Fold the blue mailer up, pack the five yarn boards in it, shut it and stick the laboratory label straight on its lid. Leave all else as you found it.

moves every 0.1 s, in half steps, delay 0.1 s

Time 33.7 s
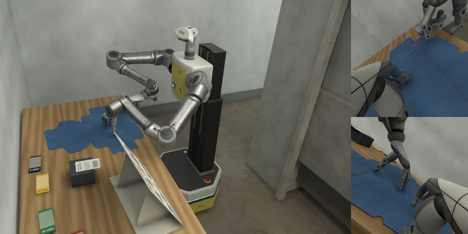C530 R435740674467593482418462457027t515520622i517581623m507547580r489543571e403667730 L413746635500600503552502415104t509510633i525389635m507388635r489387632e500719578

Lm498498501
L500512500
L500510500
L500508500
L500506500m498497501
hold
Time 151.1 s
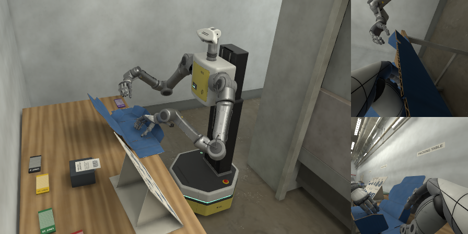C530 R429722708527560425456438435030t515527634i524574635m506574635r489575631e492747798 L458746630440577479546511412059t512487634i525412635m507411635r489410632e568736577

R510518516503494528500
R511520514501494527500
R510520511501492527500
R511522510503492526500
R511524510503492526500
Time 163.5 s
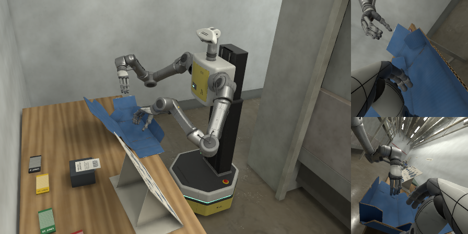C530 R428708692510590457520456412059t512513634i524588635m506588635r488589631e461726788 L459732625461590480561509421059t512487634i525411635m507411635r489410632e557725571

R510496465514494504500 L495468469516482490500
R515500463513494506500 L494470466518482491500
R518502462511494505500 L492472465518482491500
R520502461510494507500 L492476465516482490500
R519504458510496507500 L494478466516484490500
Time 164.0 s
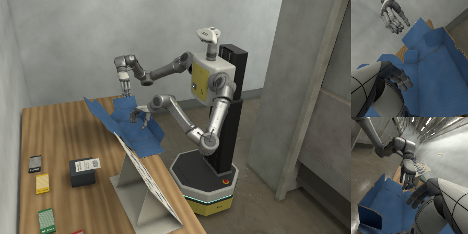C530 R431708683508595469526468409059t512513634i524589635m506588635r488589631e454720781 L457724617473596489574514434059t512487634i525411635m507411635r489410632e555720568

R521504455510496507500 L494482466516484490500
R522506453510494507500e485494451 L492484465516482490500
R522508453510494507500 L492490465518482491500e496500500
R522510453510494507500 L493494464517482492500
R520510457510496507500 L495498464516480494500
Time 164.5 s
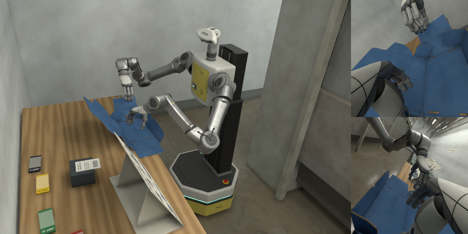C530 R435710671504598479532478408059t512513634i524589635m506588635r488589631e449717770 L455721609483599501585515449059t512487634i525411635m507411635r489410632e554717566

R519510460510496507500 L497498463515480496500
R519512465510494507500 L500500462514480498500
R517514468510494507500 L502500459515480500500
R515518474509496504500 L501502456516478499500
R513520477507496503500 L501502454514478498500
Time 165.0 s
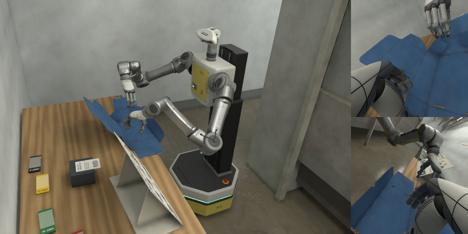C530 R439714661499599489538490408059t512513634i524589635m506588635r488589631e446714759 L454721599485598512593519468059t512487634i525411635m507411635r489410632e558718566

R512526479505496503500 L499502455514480498500
R511532481505498504500 L499504455516480499500
R510540483505498504500 L499506460516478499500
R509544486505498503500 L497506463514478498500
R507544490505498503500 L496510467514480498500
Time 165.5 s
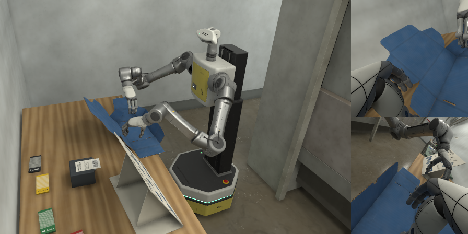C530 R442721656497600494540496409059t512513634i524589635m506588635r488589631e447716754 L454722588484596523597520487059t512487634i525411635m507411635r489410632e562720566

R504544491505498503500 L496510471514480498500
R505542494 L495512478516480499500
R504540497 L492516483514480498500
R503540499499500502500 L490534493512482499500
R502540501 L488550503509486500500
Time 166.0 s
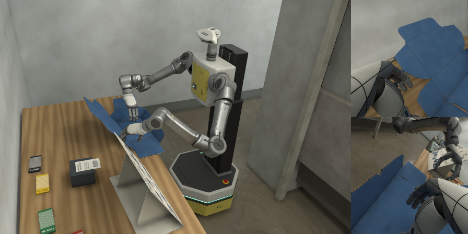C530 R443734653496600498541500409059t512513634i524589635m506588635r488589631e449720752 L451726581480592534598517510059t512487634i525411635m507411635r489410632e563723568

R502538501 L490560507508488502500
R502532501 L494560508505492503500e504542533
R501526503 L500548509
R501518503 L503534508500498500500
R501508503 L502516505
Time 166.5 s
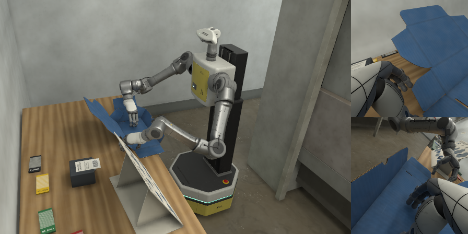C530 R443743653495600498541500409059t512513634i524589635m506588635r488589631e452724754 L449740582477590537597517518059t512487634i525411635m507411635r489410632e565733574

hold
hold
L502498501
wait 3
R501498503
hold
hold
R501500503
R501506503
R501512503
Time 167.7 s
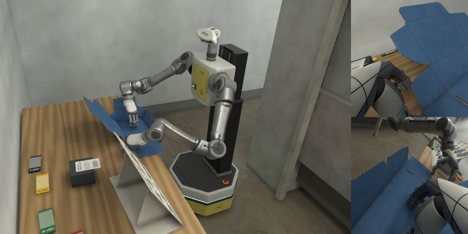C530 R443744653495600497541500409059t512513634i524589635m506588635r488589631e453725754 L449741582477590537597517518059t512487634i525411635m507411635r489410632e566734575

R501514503
R501516503
hold
Ri501501501
hold
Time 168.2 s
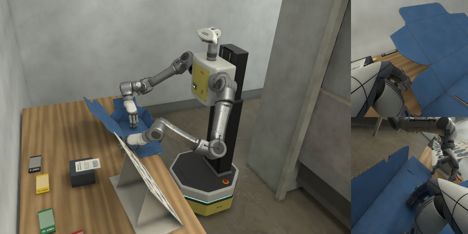C530 R443745653495600497541499409059t512512634i524588635m506588635r488589631e453726754 L450741582477590537597517518059t512487634i525411635m507411635r489410632e566734575

hold
R501518503t500501500 L499500511
Rt500501499 L498500519497500501500
L501500521
Rt500502500i501502500 L509496519497500501500
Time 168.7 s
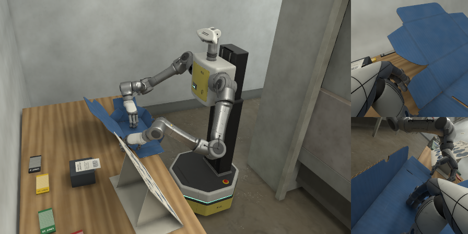C530 R443745653496600496541498409060t512512634i525588635m506588635r488589631e453726754 L449742585477590536597518518059t512487634i525411635m507411635r489410632e566735576

L517488515
L524480511
Rt500502500 L525478512
Ri500502501 L524478515
Rt500503500 L519480520
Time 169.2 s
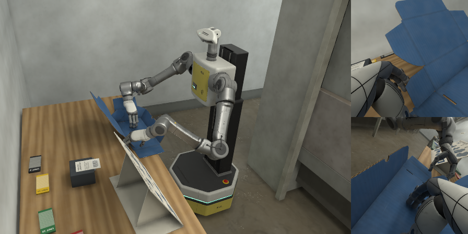C530 R443745653495600497541499409060t512512634i525588635m506588635r488589631e453726754 L454738588476591535597518518060t512487634i525411635m507411635r489410632e569735576

Ri500503501 L517482521
L513482524i501501501
L512484526
L509486528
L506486529
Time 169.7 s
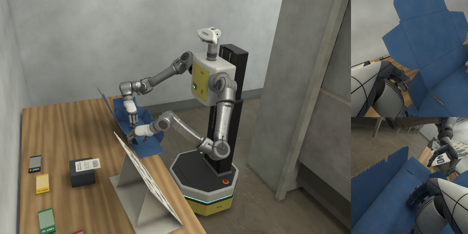C530 R443745653496600496541498409060t512512634i525588635m506588635r488589631e453726754 L458734594476591535597518518059t512487634i525412636m507411635r489410632e571735575

L503488532
Rt501504501 L500492533i501500499
Ri501504500 L496494531
L496494533i501499499
L494496532
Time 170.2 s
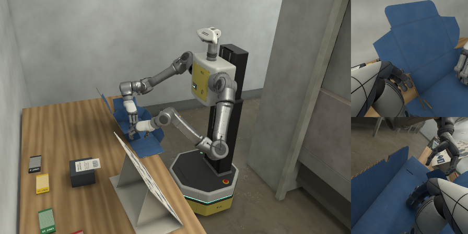C530 R443745653495600497541499409059t512513634i525588635m506588635r488589631e453726754 L459732601476591535597518518059t512487634i525413635m507411635r489410632e569737577

R501516503 L492498532i500499500
L488500530
L485504528i500499501
L483506527
L482508525
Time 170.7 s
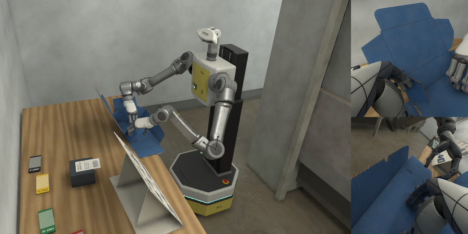C530 R443745653495600497541499409059t512514634i525589635m506588635r488589631e453725754 L456732609477591535597518518060t512487634i525411635m507411635r489410632e565738580

Rt500502500i500502501 L482508520
L483508518
Rt500502499 L484506515
L488504507
L494502504
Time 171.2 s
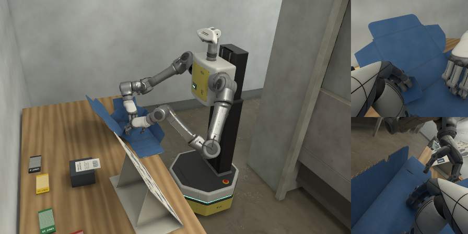C530 R443745653496600497541499409059t513514634i525589636m506588635r488589631e453726754 L451734614477591535597518518060t512487634i525411636m507411635r489410632e560740583

Rt500501500
Li500500499
hold
hold
Li500499500
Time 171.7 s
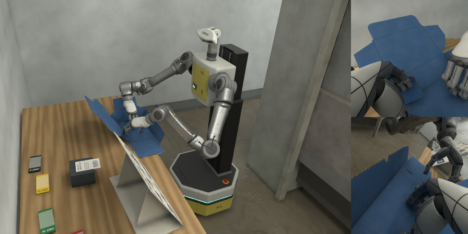C530 R443745653496600496541498409059t513513634i525589636m506588635r488589631e453726755 L451734614477591535597518518059t512487634i525412635m507411635r489410632e560740583

L499500502
hold
hold
Rt500501501 L500500500i500499501
hold
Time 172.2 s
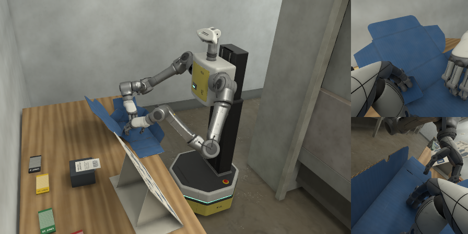C530 R443745653496600496541498409059t513513634i525589636m506588635r488589631e453726755 L451734614477591535597518518059t512487634i525411635m507411635r489410632e559740583

Ri500502500
hold
L504498497
L513492491
L525486481
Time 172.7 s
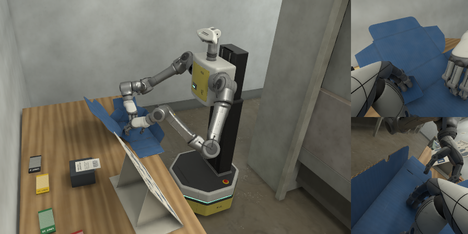C530 R443745653495600497541499409059t512514634i525589635m506588635r488589631e453725754 L451734614477591535597518518060t512487634i525411636m507411635r489410632e560740583

L531486466501498498500
Rt500500499 L530490454i500500499
L524496445
L519500445499504502500
L520498452496508505500e534490485
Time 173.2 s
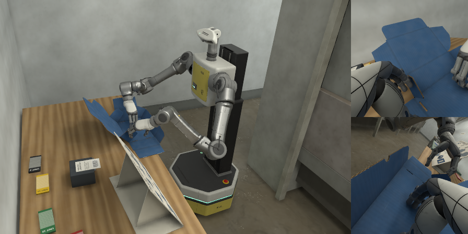C530 R443745653496600496541499409059t512513633i525589635m506588635r488589631e453726754 L458732603477591535597518518060t512487634i525411635m507411635r489410632e567737578

L524494463493512510500
Rt500500501 L529492472490514511500
L533488478490514511500
R502518501 L534488483492516512500
R501518503 L531488490491516514500
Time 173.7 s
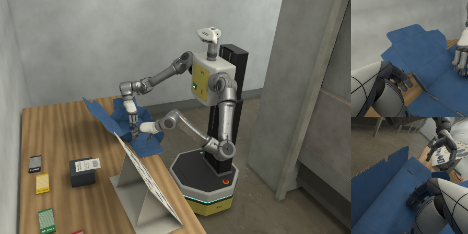C530 R443745653495600497541499409059t512513634i525588635m506588635r488589631e453726754 L465730594473591532596527506060t512487634i525411635m507411635r489410632e578734574

L527488499491516514500
L524490505493516514500
L524490511497514516500
R501518503 L525492512497514516500
L527492513499514517500
